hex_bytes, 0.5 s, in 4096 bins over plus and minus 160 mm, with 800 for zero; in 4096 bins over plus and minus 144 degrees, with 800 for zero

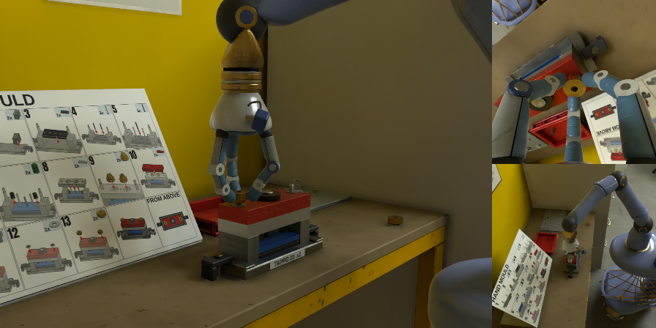R -8 175 813, -1 100 1, -98 -1 21, 24, tips 0 -19 146, 18 10 146, -18 10 146. Base. Camera 295, 0 16 99, 100 -1 0

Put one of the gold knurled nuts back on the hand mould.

7FB7FE8027FF7FBB6AEF2800800800800800800800800800800800800
